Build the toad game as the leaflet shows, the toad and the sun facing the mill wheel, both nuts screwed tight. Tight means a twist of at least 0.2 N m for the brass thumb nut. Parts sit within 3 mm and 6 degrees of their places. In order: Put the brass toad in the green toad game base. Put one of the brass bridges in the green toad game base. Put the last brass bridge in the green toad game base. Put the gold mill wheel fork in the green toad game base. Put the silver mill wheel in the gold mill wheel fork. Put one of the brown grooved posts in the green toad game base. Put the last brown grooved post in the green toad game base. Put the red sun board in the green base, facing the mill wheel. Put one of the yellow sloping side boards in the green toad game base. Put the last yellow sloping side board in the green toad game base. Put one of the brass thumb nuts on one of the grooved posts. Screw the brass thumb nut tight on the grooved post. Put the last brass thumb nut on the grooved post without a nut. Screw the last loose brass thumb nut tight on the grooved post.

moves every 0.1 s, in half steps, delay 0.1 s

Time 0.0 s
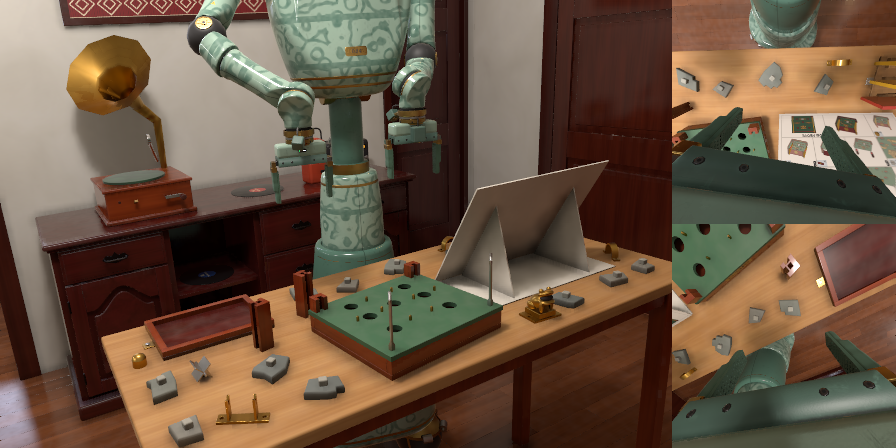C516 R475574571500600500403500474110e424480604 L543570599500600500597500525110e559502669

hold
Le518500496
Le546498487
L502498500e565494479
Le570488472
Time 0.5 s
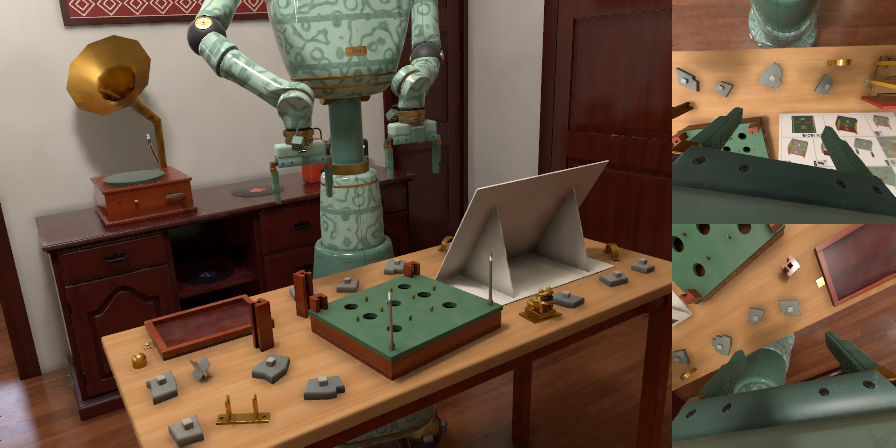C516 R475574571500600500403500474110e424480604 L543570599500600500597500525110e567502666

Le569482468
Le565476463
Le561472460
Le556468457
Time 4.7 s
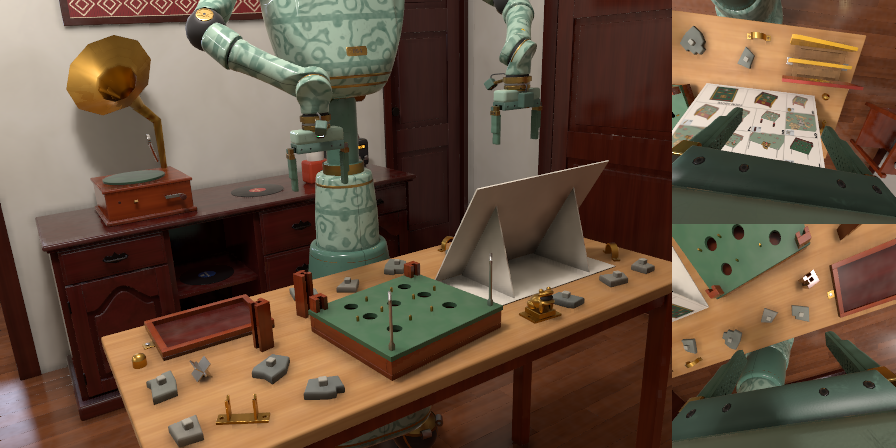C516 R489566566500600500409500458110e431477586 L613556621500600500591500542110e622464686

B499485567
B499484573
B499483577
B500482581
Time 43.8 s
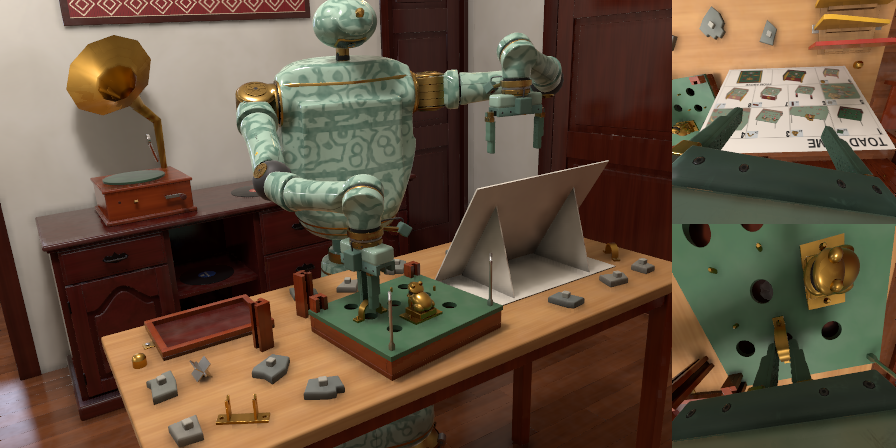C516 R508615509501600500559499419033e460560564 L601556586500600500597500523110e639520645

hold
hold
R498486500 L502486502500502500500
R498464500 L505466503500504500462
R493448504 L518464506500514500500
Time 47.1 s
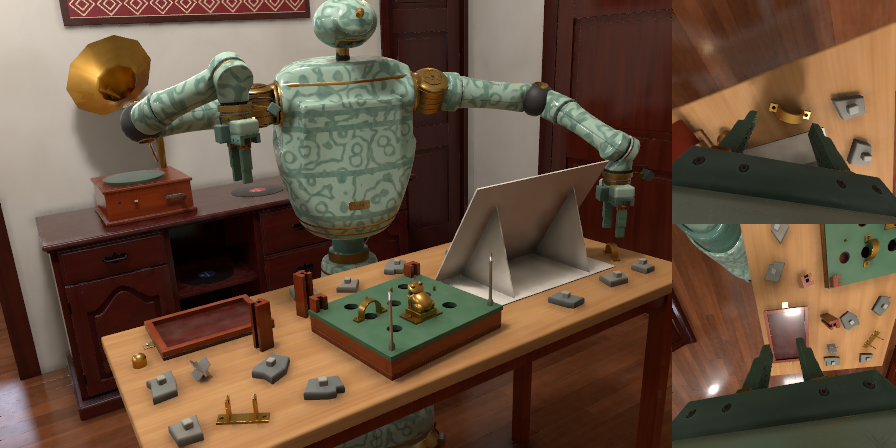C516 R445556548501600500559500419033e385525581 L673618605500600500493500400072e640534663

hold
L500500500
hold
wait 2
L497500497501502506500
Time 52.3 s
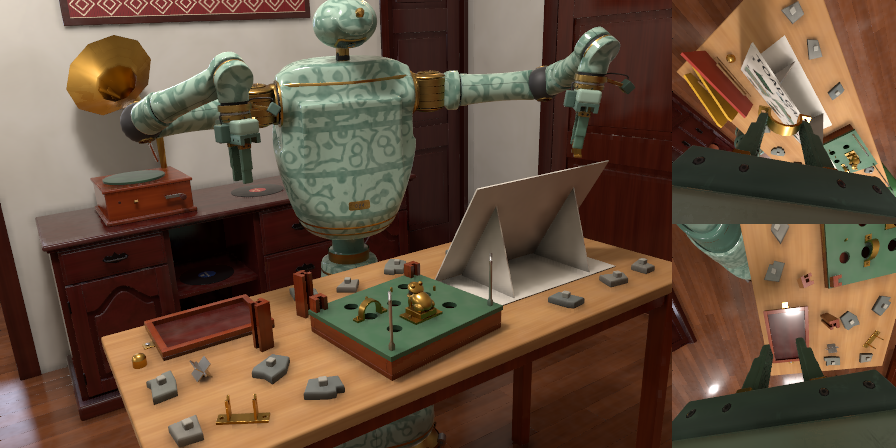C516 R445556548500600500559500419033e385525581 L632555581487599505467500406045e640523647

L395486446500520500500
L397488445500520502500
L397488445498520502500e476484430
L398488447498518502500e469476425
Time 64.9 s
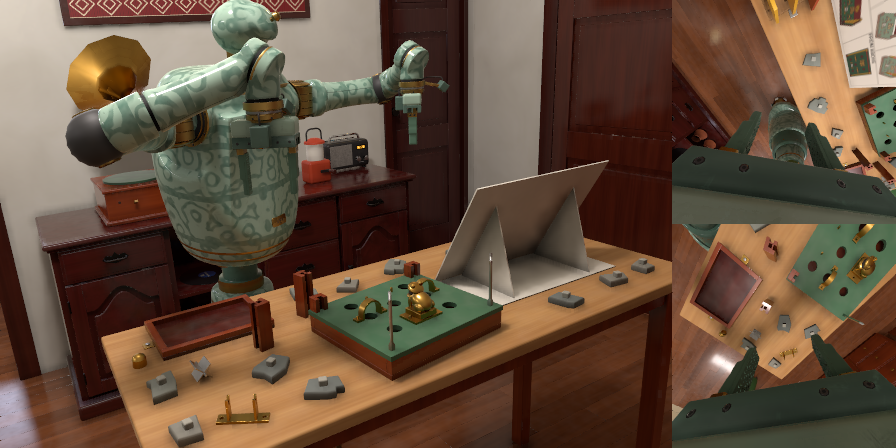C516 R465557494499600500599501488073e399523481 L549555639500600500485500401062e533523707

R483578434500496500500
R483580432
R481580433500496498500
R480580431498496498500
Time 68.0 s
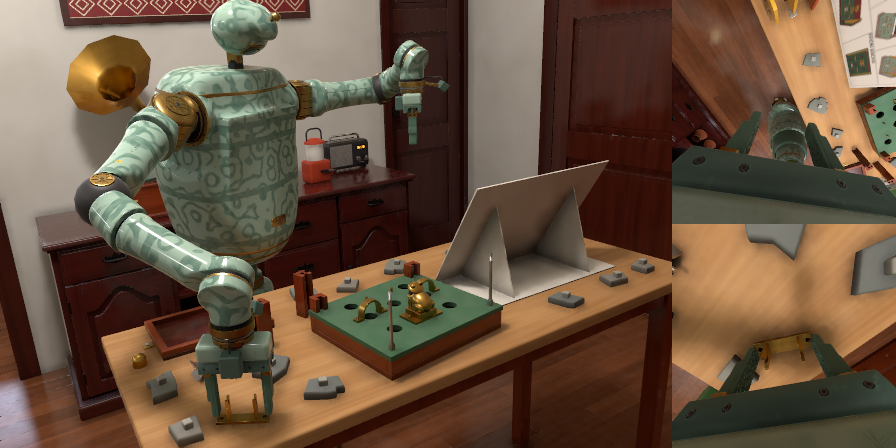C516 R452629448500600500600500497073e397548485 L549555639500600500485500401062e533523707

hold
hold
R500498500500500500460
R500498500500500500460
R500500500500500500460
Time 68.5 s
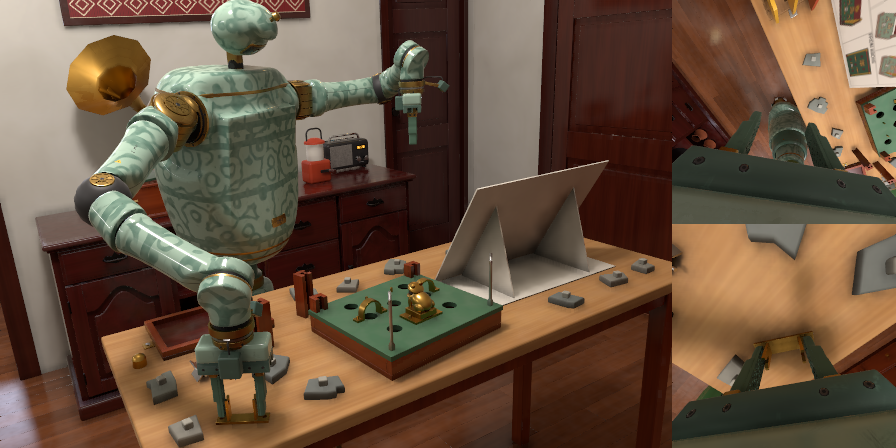C516 R452629448500600500600500497048e397548485 L549555639500600500485500401062e533523707

R500500502500500500490
R500486502500500500490
R500464500500500500490
R502452510500498500500
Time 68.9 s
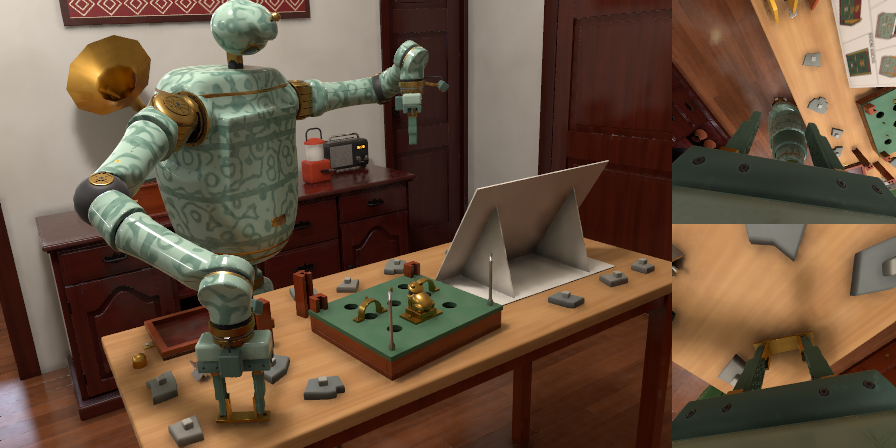C516 R453626448500600500600500497048e396546485 L549555639500600500485500401062e533523707

R509456529500494500500
R521466555500490500500
R528474580500486500500
R535478599500482500500
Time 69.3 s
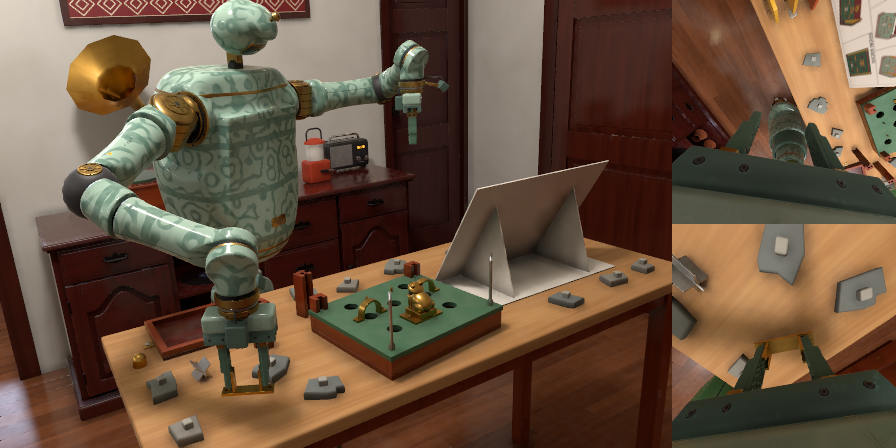C516 R456619458500600500600500504048e393543485 L549555639500600500485500401062e533523707

R536476607500480500500
R540476606502480500500
R543476607502480500500
R548476604502480500500
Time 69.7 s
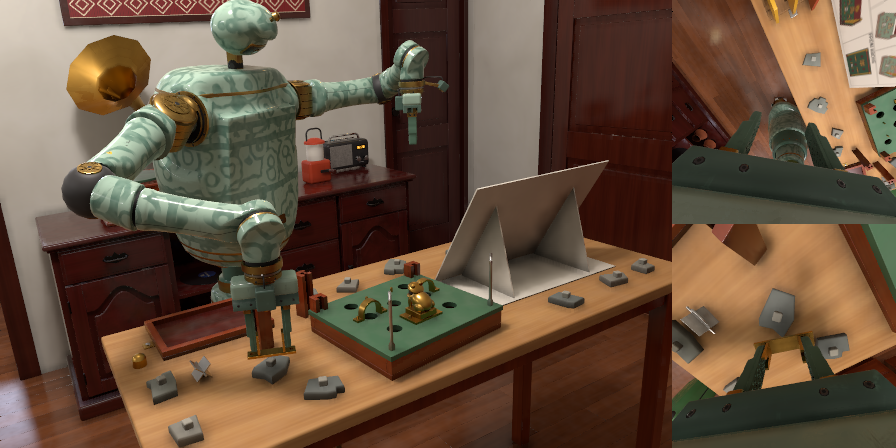C516 R465614480500600499598500518048e394543485 L549555639500600500485500401062e533523707

R554476601502480500500
R559476597502480502500
R566476594500480500500e579516503
R573474588500480500500
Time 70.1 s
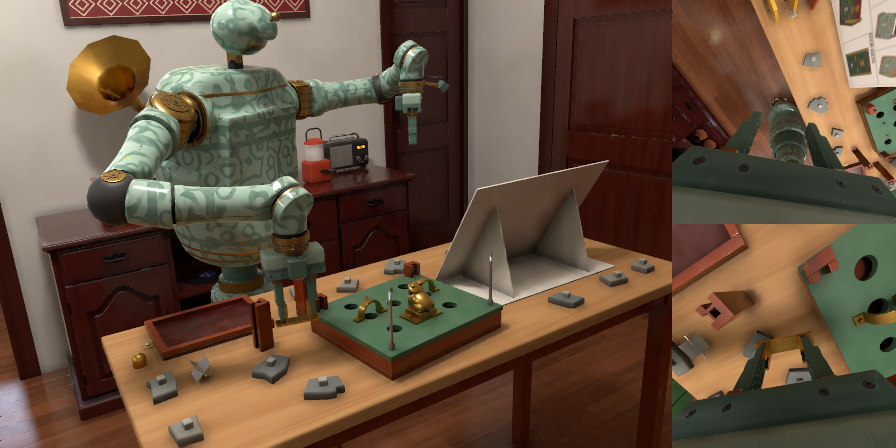C516 R477610501500600500595500532048e407547485 L549555639500600500485500401062e533523707

R576474583502480500500
R579476578502480500500
R583476576500480498500
R587476575500482498500
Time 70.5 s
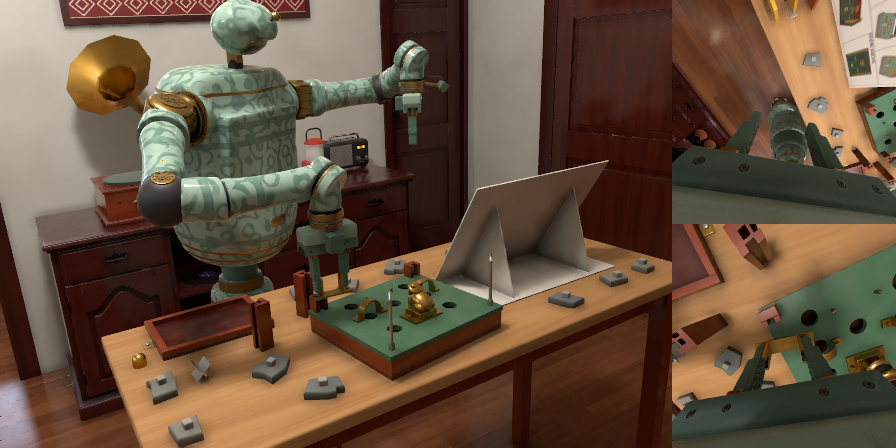C516 R494605517500600500589500546048e428550488 L549555639500600500485500401062e533523707

R588476572500482500500
R581478566500482500500
R566484555500484498500
R546506539502490498500
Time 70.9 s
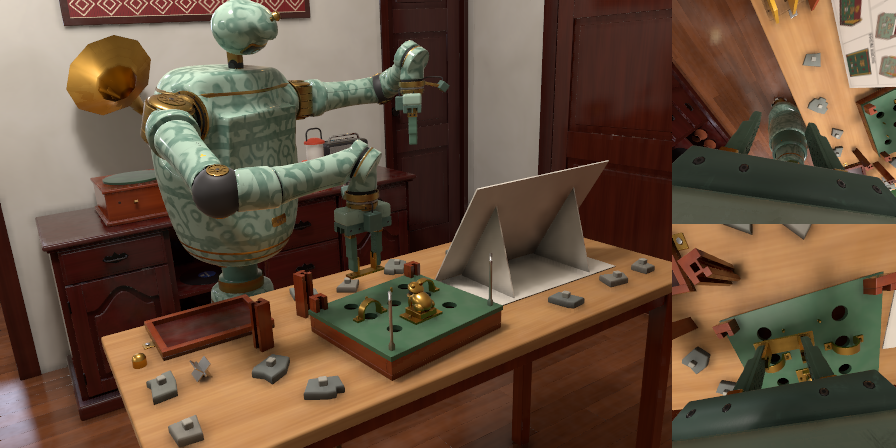C516 R511601531499600500582501557048e447549497 L549555639500600500485500401062e533523707

R523536519
R508552506500498498500
R500552500
R498536500
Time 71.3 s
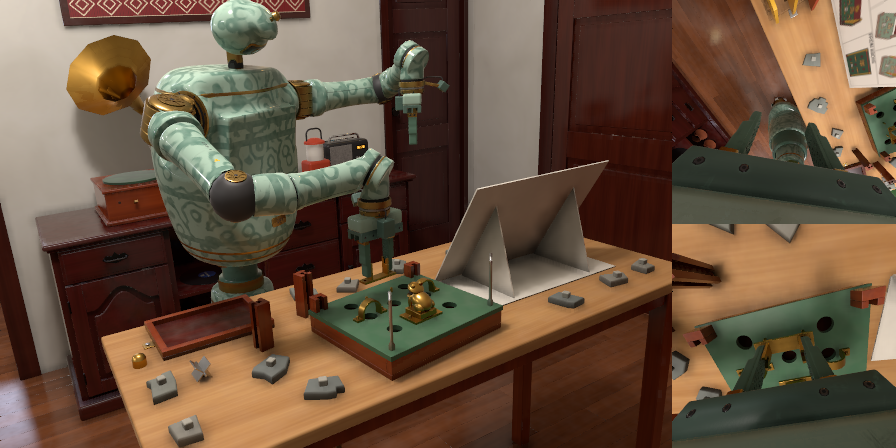C516 R514610533500600500581500559048e450554501 L549555639500600500485500401062e533523707

R498518500
hold
hold
R498498498
hold
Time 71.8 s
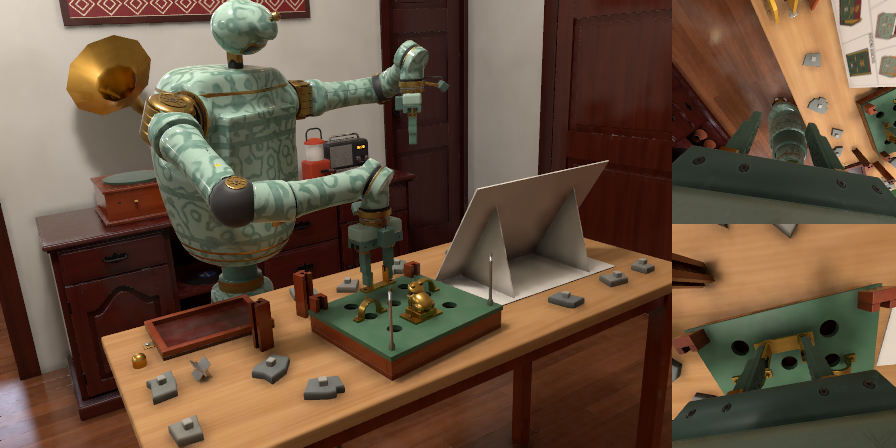C516 R514612533500600500581500559048e449556502 L549555639500600500485500401062e533523707

hold
hold
R500500500
R501504496
R501508496
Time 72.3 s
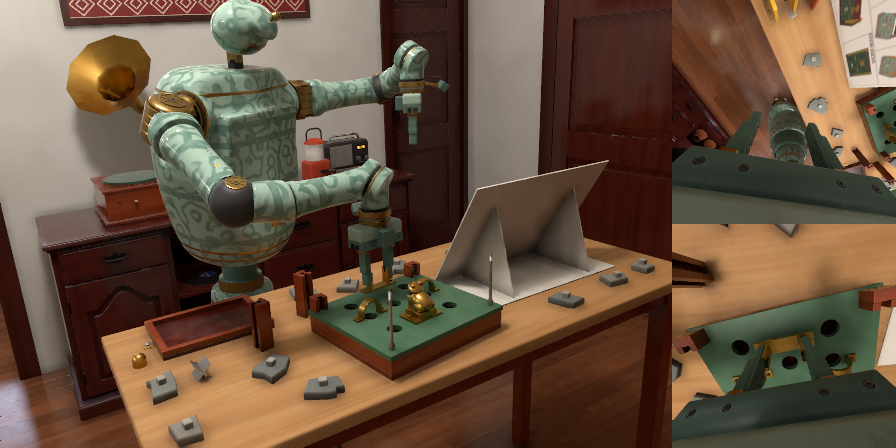C516 R514613533500600500581500559048e449556502 L549555639500600500485500401062e533523707

R499510496
R500510498
R500510498
R500508500
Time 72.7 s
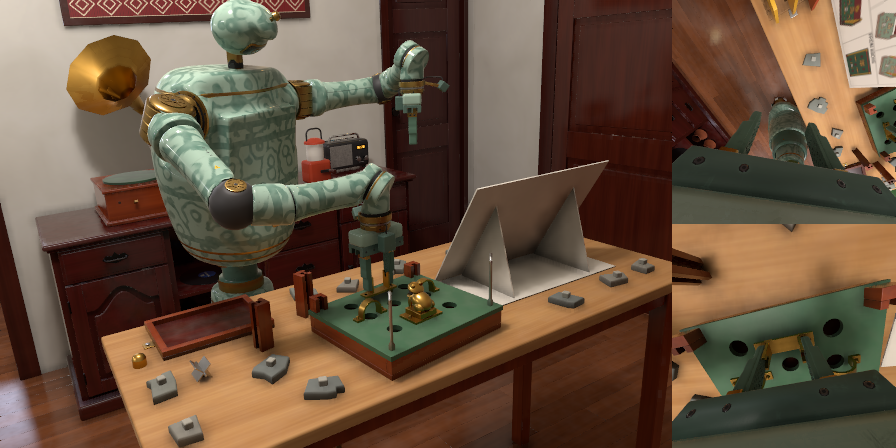C516 R514615532500600500581500559048e449557502 L549555639500600500485500401062e533523707

R498508500
R498508500
R498510500
R500508500
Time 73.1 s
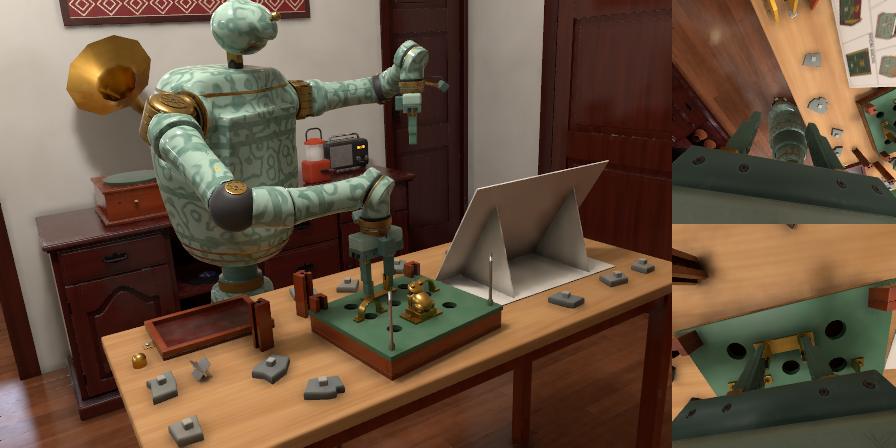C516 R514617532500600500581500559048e448558503 L549555639500600500485500401062e533523707

hold
R500504500500500500500
hold
R500498500
hold
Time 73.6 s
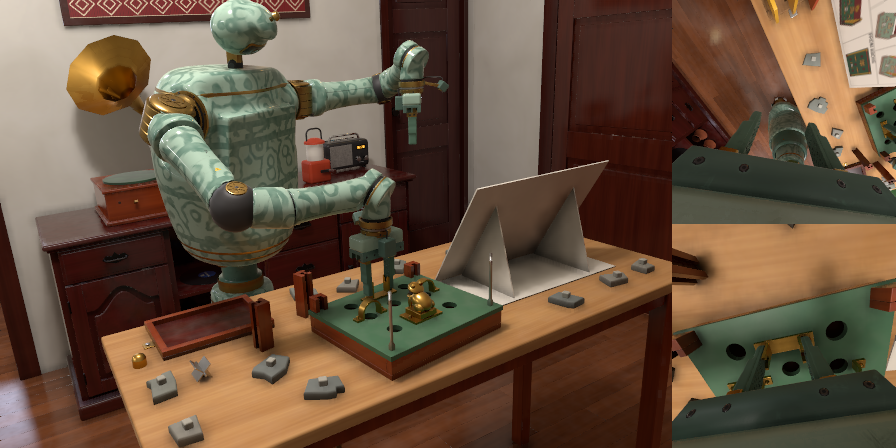C516 R514617532500600500581500559048e449558503 L549555639500600500485500401062e533523707

hold
hold
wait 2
R498500500500500500516
hold
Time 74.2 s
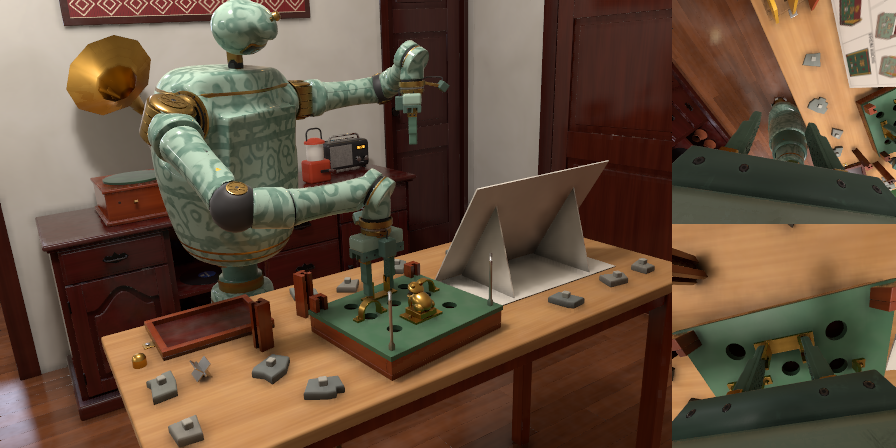C516 R514617532500600500581500559064e449558503 L549555639500600500485500401062e533523707

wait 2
R500496500
R500480500
R500460500
R500446500
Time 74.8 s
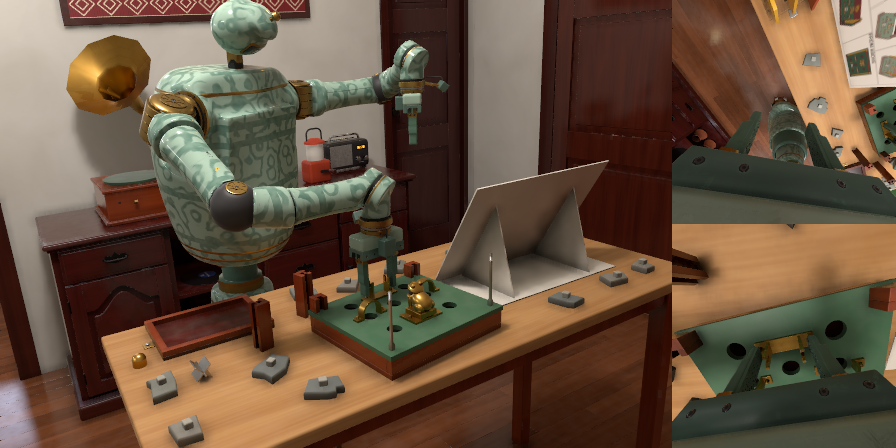C516 R514615532500600500581500559064e449556502 L549555639500600500485500401062e533523707

R498442500500500500514
R498446500
R500456500
R500474500
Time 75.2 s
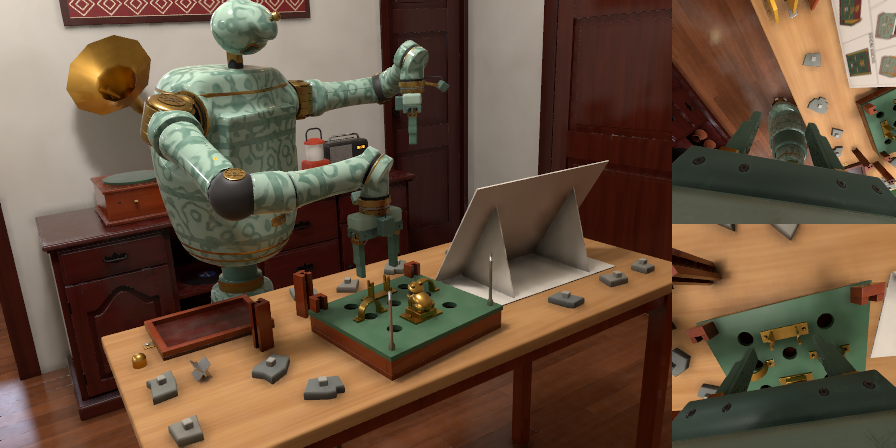C516 R514602532500600500581500558078e450550500 L549555639500600500485500401062e533523707

hold
hold
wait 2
B500503496
B498511486
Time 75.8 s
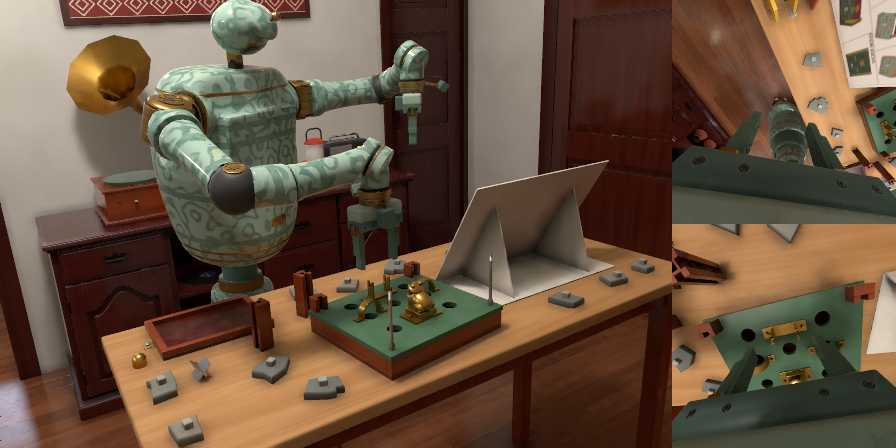C516 R514601532500600500581500558078e450549500 L549555639500600500485500401062e534523707

B497522471
B496533458
R501498504 B496540448
B496542444
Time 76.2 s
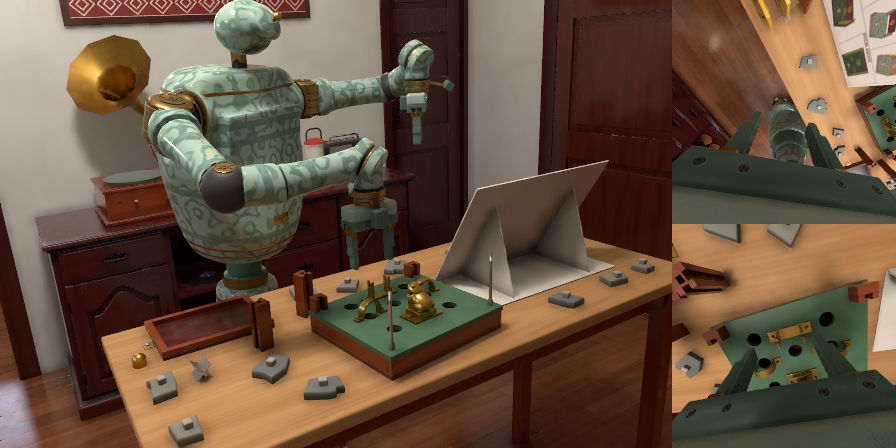C516 R510601534500600500586500551078e442549509 L554555637500600500476500403062e548523705

B496541446
B496537453
B497528463
B498517478
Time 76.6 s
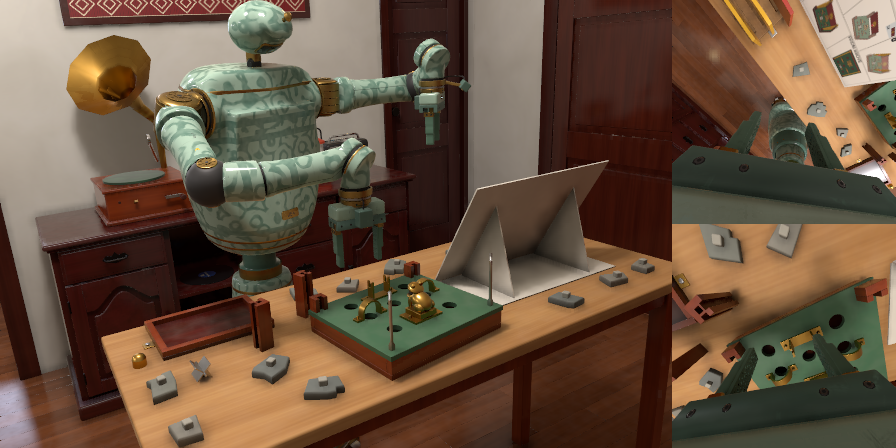C516 R504601537500600500593500537078e433549521 L563555633500600500462500408062e565523701

hold
hold
hold
hold
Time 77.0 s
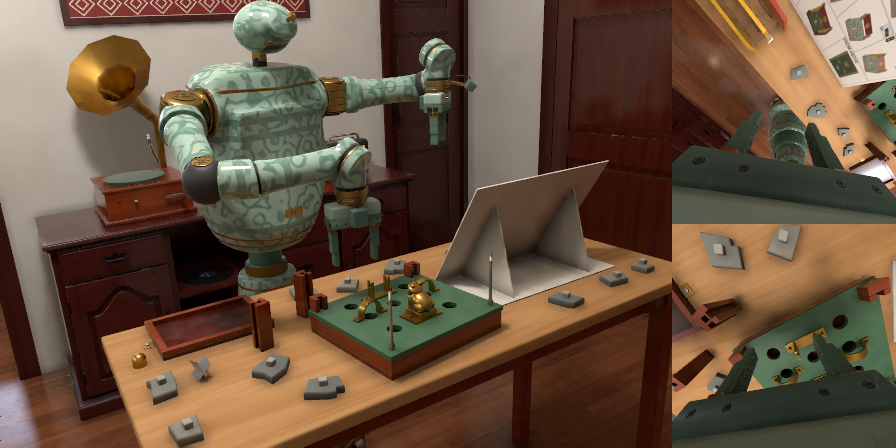C516 R502601537500600500594500535078e432549523 L564555631500600500459500409062e567523700

hold
hold
hold
R496478499500502500500
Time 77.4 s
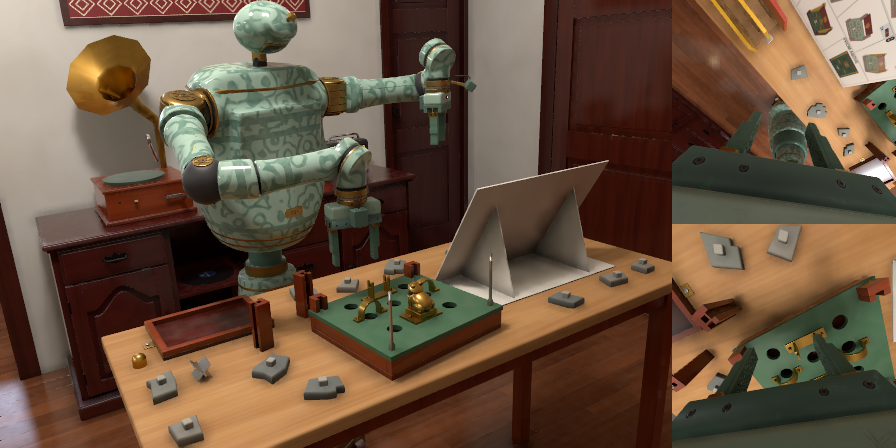C516 R503601537500600500594500535078e432549523 L564555631500600500459500409062e567523700

R490460494500506500500
R473464480500514500500
R454484467500522500500
R434500453500534500500
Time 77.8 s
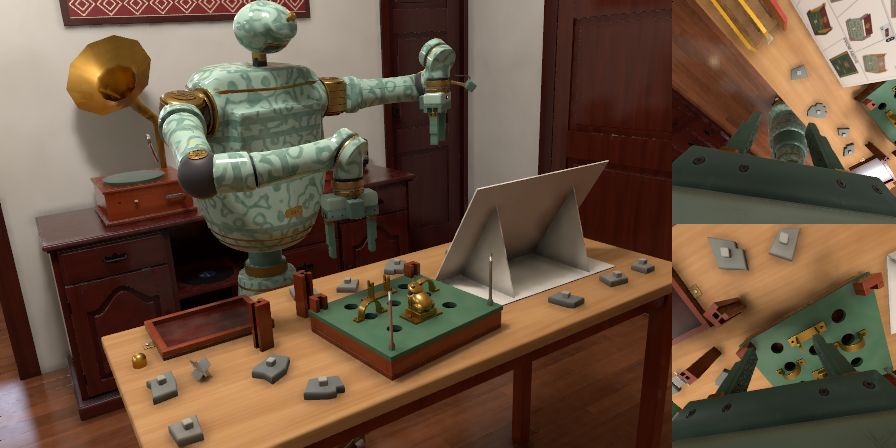C516 R497595533500600499597500526078e427545519 L564555631500600500459500409062e567523700

R421510442500542500500
R416514437500544500500
R414516437500544500500
R414516439502546502500
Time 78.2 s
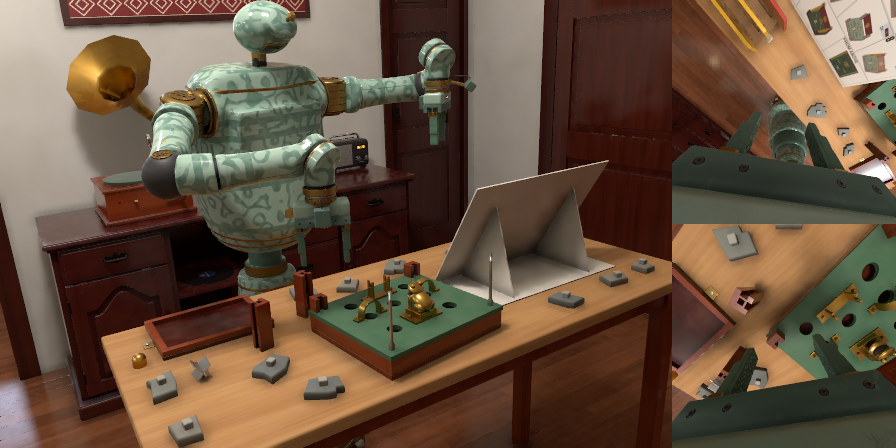C516 R483597522501600499600499499078e408544516 L564555631500600500459500409062e567523700

R414516437500546502500
R414516437500546500500
R414516437500546500500
R412514438500546500500
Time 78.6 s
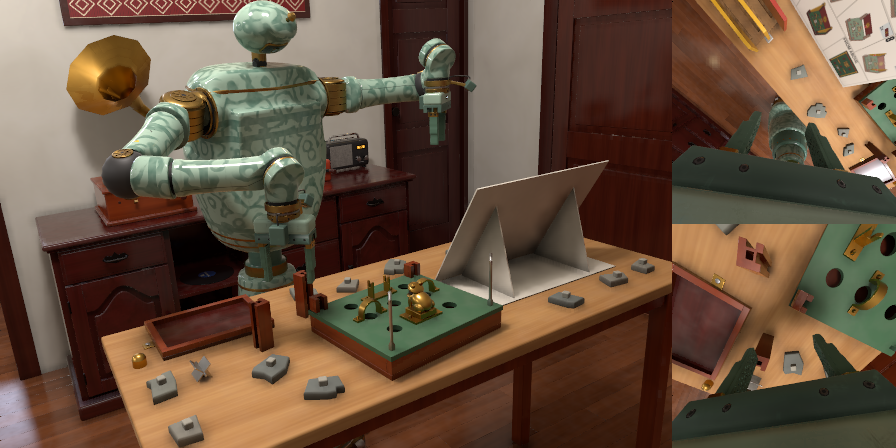C516 R462602508501600500592500461078e391542517 L564555631500600500459500409062e567523700

R414514437500544502500
R414516437500544502500
R414516437500544500500
R414516437498546500500
